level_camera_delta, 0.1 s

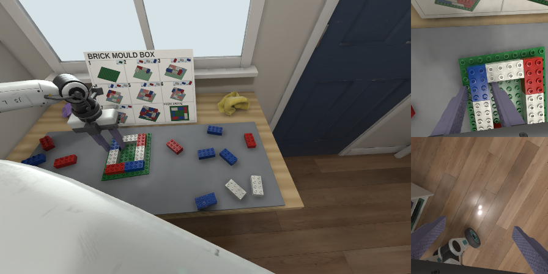R 539 409 -77, 0 100 0, 39 0 -92, 128. L -350 499 356, 0 100 0, 98 0 17, 45. Base. Head 22 51. Camera 530, 0 78 63, 100 0 0

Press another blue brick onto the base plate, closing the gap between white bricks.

R500500500 L500487501500500500500 B500500500 E499500
